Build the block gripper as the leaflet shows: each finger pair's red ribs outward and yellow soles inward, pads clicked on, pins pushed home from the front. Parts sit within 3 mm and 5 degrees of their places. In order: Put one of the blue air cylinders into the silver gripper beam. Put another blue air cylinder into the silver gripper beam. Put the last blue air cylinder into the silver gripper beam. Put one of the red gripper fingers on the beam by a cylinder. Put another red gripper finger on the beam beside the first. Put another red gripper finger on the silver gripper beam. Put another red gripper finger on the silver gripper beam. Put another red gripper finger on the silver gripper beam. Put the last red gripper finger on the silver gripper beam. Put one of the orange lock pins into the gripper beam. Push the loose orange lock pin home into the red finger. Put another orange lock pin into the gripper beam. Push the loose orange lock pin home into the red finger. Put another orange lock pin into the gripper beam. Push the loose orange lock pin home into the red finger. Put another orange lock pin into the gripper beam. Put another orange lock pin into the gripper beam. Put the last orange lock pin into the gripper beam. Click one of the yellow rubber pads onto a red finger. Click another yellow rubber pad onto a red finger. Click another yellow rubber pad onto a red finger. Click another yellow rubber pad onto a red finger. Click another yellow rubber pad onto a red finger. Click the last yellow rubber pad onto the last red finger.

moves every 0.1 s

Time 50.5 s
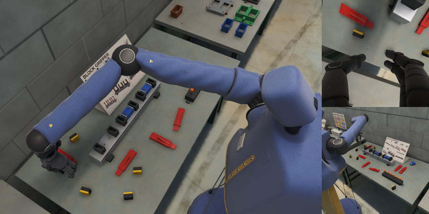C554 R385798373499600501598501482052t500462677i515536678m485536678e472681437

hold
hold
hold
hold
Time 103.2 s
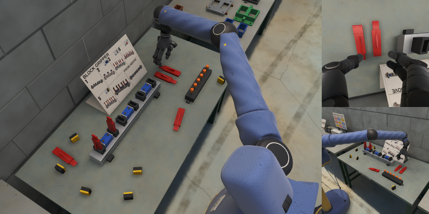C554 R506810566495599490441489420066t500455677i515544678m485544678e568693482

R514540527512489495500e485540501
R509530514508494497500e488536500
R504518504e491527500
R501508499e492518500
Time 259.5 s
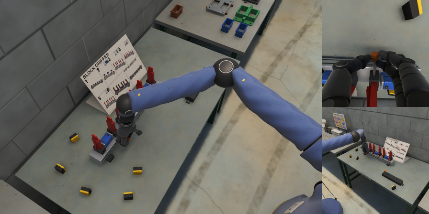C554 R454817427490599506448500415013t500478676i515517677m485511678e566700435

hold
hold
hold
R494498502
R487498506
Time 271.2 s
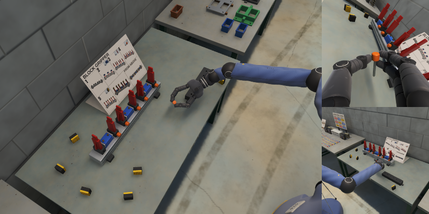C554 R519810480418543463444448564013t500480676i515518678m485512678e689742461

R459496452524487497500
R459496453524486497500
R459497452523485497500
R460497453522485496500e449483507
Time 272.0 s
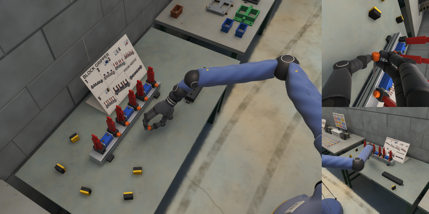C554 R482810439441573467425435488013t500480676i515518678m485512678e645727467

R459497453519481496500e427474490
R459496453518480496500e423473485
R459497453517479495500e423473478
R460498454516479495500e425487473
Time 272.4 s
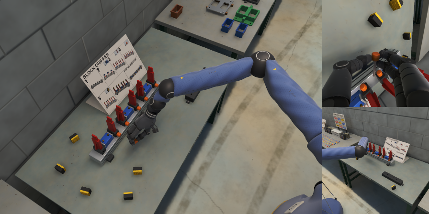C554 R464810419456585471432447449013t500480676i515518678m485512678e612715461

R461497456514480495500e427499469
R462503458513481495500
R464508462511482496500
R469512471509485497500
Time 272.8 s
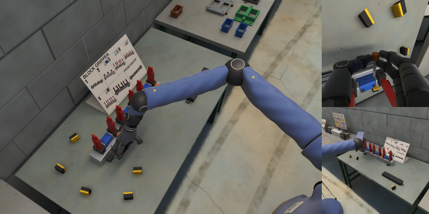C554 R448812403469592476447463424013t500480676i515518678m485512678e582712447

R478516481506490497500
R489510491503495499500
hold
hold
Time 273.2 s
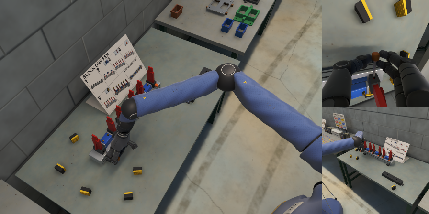C554 R443816400473594477452467419013t500480676i515518678m485512678e572712440

hold
hold
hold
hold
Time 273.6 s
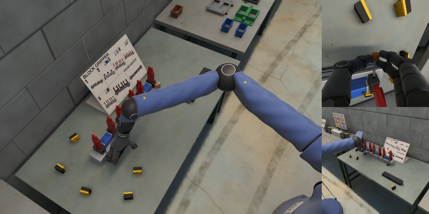C554 R443816400473594478452467419013t500480676i515518678m485512678e571712440

hold
hold
hold
R500500499
R501500499
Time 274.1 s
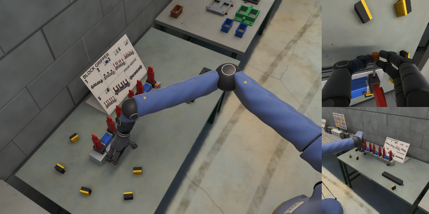C554 R443816400472593478452466419013t500480676i515518678m485512678e572712440

hold
hold
hold
R499499499
R498500500500499499500
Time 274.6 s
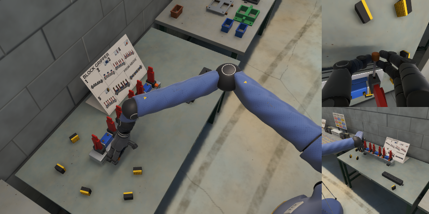C554 R443817400472593478452466419013t500480676i515518678m485512678e572712440

R496500501
R495499501499499499500
R495499501
R495500501
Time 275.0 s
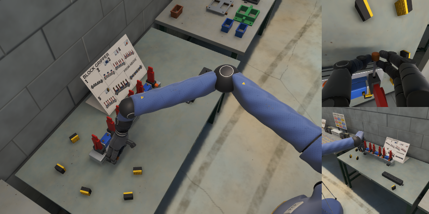C554 R442817401474594476453466418013t500480676i515518678m485512678e569712438

R495499501
R495499501
hold
R499499500
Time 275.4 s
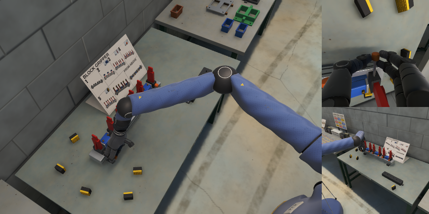C554 R440817402474594476453466418013t500480676i515518678m485512678e568712437

hold
hold
hold
R494499502
R487498506e485498489
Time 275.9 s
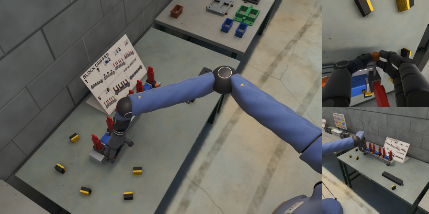C554 R438817403474594476453466418013t500480676i515518678m485512678e567712436

R484499508
R485499507501501500500
R491499504
hold
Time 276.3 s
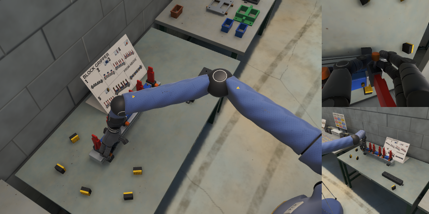C554 R433817406474594477453467419013t500480676i515518678m485512678e562711432

hold
hold
hold
hold
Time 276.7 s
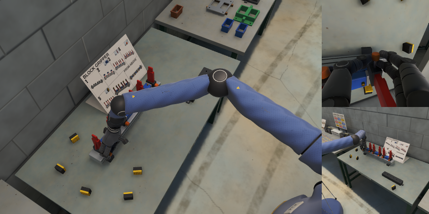C554 R433817406474594477453467418013t500480676i515518678m485513678e562711432

hold
Rt500505498i500495498m500495498
Rt500501500i500499500m500499500
Rt500498500i500502500m500502500
Rt500497500i500503500m500503500
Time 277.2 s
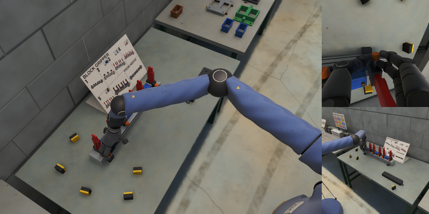C554 R433817406474594477452467419015t500479676i515520678m485514678e562711432

Rt500496500i500504500m500504500
Rt500493500i500506500m500511500
Rt500495500m500511500
Rt500498500
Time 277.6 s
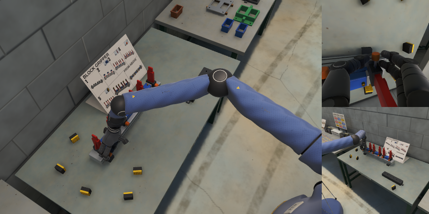C554 R433817406474594477452467419029t500472676i515525678m485523678e562711432

hold
hold
R507499496t500500501
R514499492
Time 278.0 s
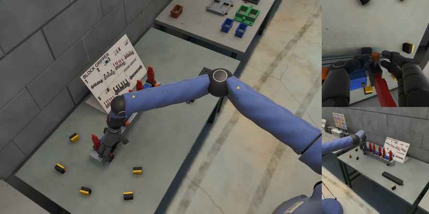C554 R434817406474594477452467419031t500473676i515526678m485526678e563711433

R519499489
R521499487
R518500490
R514500497
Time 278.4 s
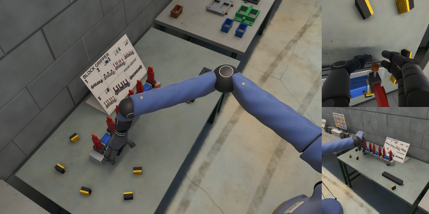C554 R442817401474594477452467419032t500472677i515526678m485527678e570712438

R511502506
R510504513
R503502512
R495500507
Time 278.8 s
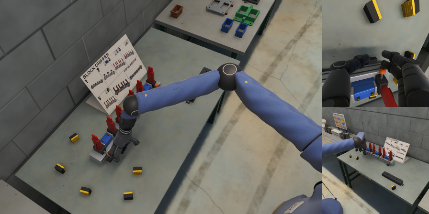C554 R445819406474594477452467419032t500472677i515526678m485527678e573713441

R490499505e490498491
R489498505
R489498505
R490500505
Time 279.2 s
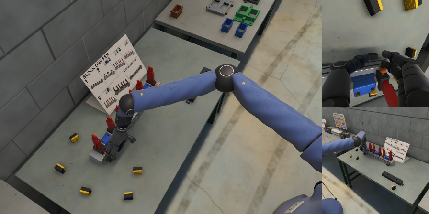C554 R441819409474594477452467419032t500472677i515526678m485527678e569712438

R493499503
R497498500
R502498498
R507498495
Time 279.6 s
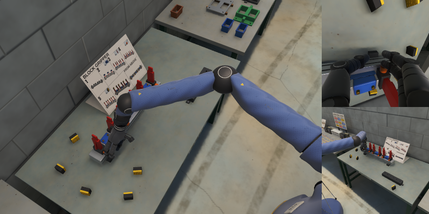C554 R439819410474594477453467418032t500472677i515526678m485527678e568712437

R511499492
R513499491
R509499494
hold
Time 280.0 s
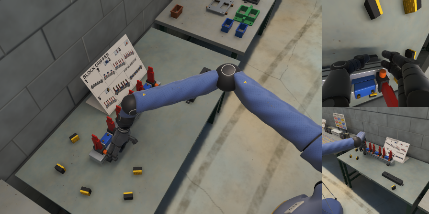C554 R444819407474594477452467419032t500472677i515526678m485527678e572712440

hold
hold
hold
hold
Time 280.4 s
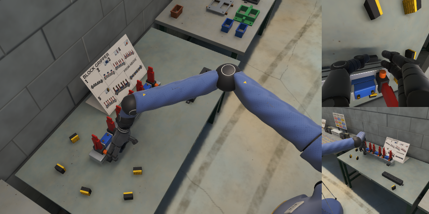C554 R444819407474594477452467419032t500472677i515526678m485527678e572712440

R508492504
R517484508
R526471503
R532460493e527478519
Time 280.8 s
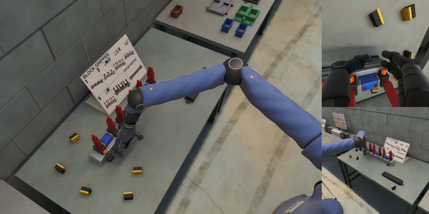C554 R452810409473594477452467419032t500472677i515526678m485527678e579709445

R533453484e525472515
R531451477
R530452475
R528454477
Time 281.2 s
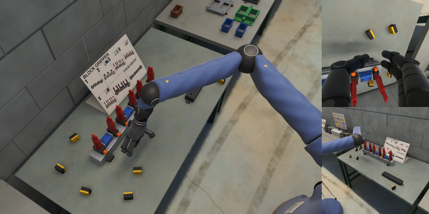C554 R466789399473594478452467419032t500472677i515526678m485527678e591697452

R523465482
R515476488
R507488493
hold
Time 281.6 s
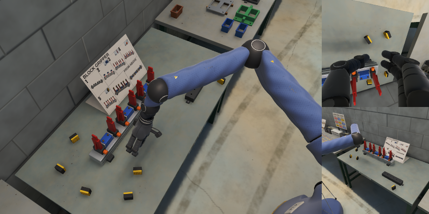C554 R472781395473594477452467419032t500472677i515526678m485527678e596691453

hold
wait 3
R500498498
hold
hold
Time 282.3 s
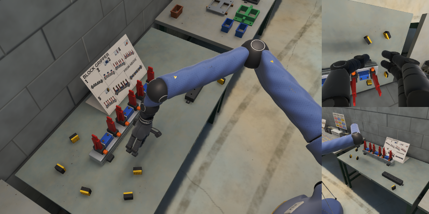C554 R472781395474594477452467419032t500472677i515526678m485527678e595691453

R499499498
hold
R500499498
B501502500
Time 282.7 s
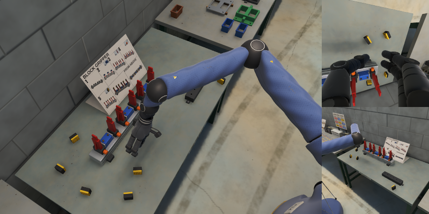C554 R472781395474594477452467419032t500472677i515526678m485527678e595691453

B505508500
B511517500
B517526499
B522534499
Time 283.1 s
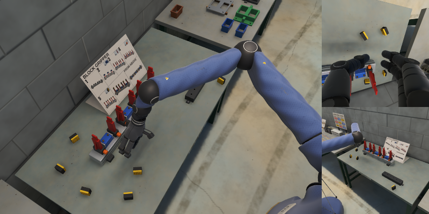C554 R461781393474594477452467419032t500472677i515526678m485527678e586692451

B527540500
B531545500
B534550499
B535554499
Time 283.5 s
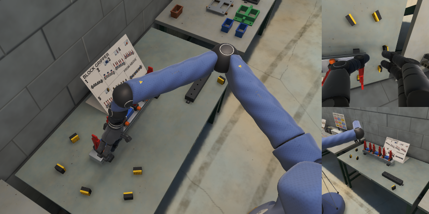C554 R437781389474594477452467419032t500472677i515526678m485527678e564691447

B536555500
B536555500
B535553500
B533549500
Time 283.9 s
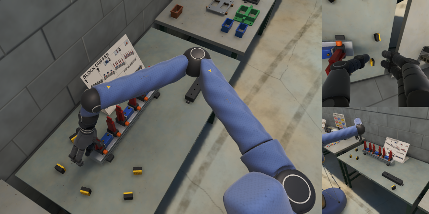C554 R409781384474594477452467419032t500472677i515526678m485527678e536691442

B530545500
B526539500
B521531500
B516523500
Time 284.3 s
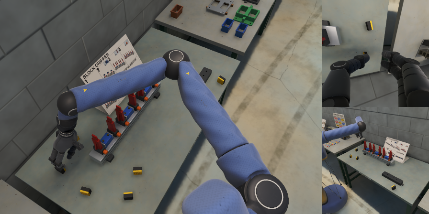C554 R390781381474594477452467419032t500472677i515526678m485527678e516691439

B510515500
hold
hold
hold
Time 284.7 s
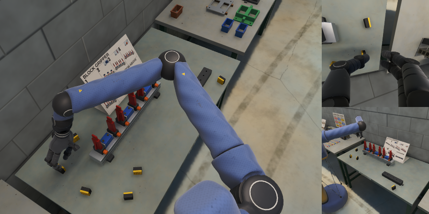C554 R388780380474594477452467419032t500472677i515526678m485527678e512691438

hold
hold
hold
hold
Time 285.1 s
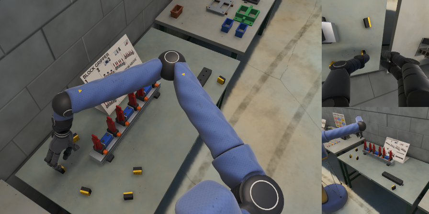C554 R387781380474594477452467419032t500472677i515526678m485527678e511691437

hold
R504507495502498499500t500496500i500504500m500504500
R507518490504496497500t500489500i500511500m500510500
R512532484507494495500i500510500m500510500
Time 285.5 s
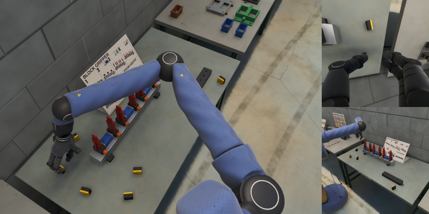C554 R390787378478595480455471416044t500466677i515533678m485532678e509692437

R518542480510492494500
R521548477511490493500e473507485
R521548477510490492500
R521547478510490491500e466505478
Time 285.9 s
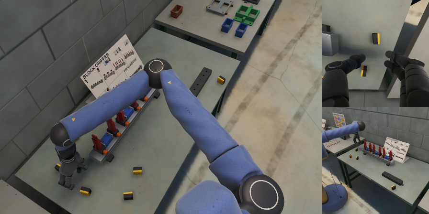C554 R399809368491599492466489407053t500462677i515537678m485537678e498696430

R520545479509490492500e465494474
R515534484507492494500e472495478
R511522489505495495500
R506510494
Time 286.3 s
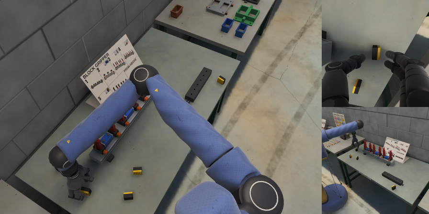C554 R405822363500600501475501403053t500461677i515537678m485537678e486695422

hold
hold
hold
hold
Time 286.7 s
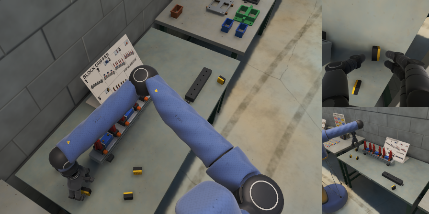C554 R405823363500600501475501403053t500461677i515537678m485537678e485695421

hold
R500499499
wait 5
R499499499
hold
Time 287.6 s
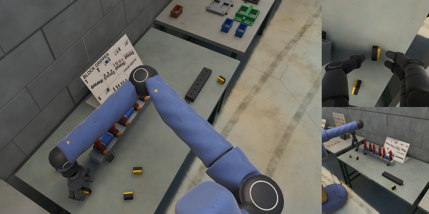C554 R405823363500600501475501403053t500461677i515537678m485537678e485695421

hold
hold
R500505498t500506500i500495500m500495500
R500512498
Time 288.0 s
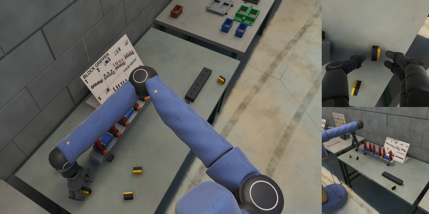C554 R405824363500600501475501403048t500464677i515535678m485535678e485696421

R500518499t500506500i500495500m500495500
R500521499t500506500i500495500m500495500e497513500
R501517499t500506500i500495500m500495500
R500510498t500506500i500495500m500495500
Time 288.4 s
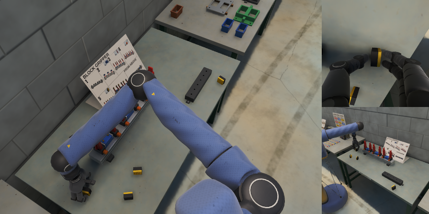C554 R405833363501600501475501403035t500472677i515529678m485529678e483701421

R501505498t500506500i500495500m500495500
Rt500506500i500495500m500495500
Rt500506500i500495500m500495500
Rt500506500i500495500m500495500
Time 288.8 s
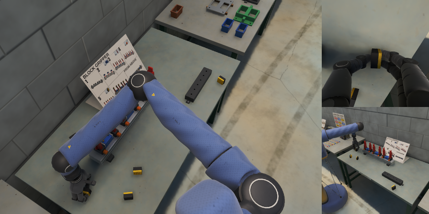C554 R405833363500600501475501403024t500478677i515524678m485524678e483702421

Rt500500499i500499500m500495500
Rt500511495i500493497m500492497
Rt500522490i500485494m500485494
Rt500530486i500479492m500479491
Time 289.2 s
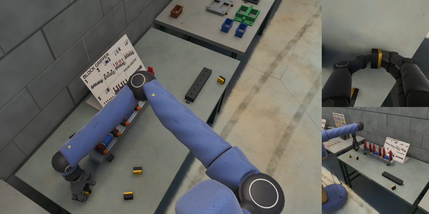C554 R405833363500600501475501403020t500480676i515522677m485522678e483702421

R500497499i500479492
R500491499t500527487
R500481499
R501467500500497500500m500479491
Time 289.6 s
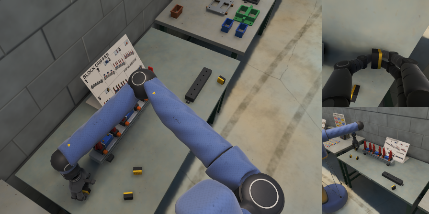C554 R405828363500600501476501403019t500481676i515522677m485522678e484700421

R501456503500492500500e509470504
R503451511500480500500e513461504
R506449518500468500500e518456505
R507449524500460500500e522453505
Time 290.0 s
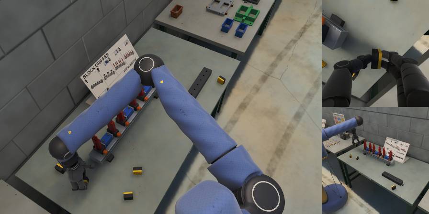C554 R407806369499600501512501401019t500481676i515522677m485522678e490683423

R507449526500457499500e523455504
R507449526500457499500e524456502
R507450525500458499500
R507452524500458500500
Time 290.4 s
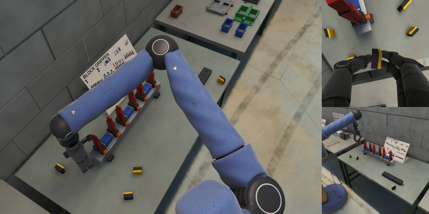C554 R411785381499600501570501429019t500481676i515522677m485522678e502662424

R507455524500458500500
R507464525501458500500e520469497
R506477524501458500500e516475496
R506487524500457499500e514483498
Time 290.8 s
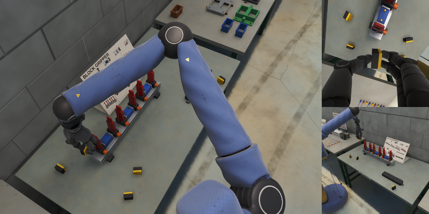C554 R414772392498600501599502487019t500481676i515522677m485522678e512648424

R507493525500458499500e512488500
R507496524500459500500e512488500
R508496524501458500500
R508497524501457500500
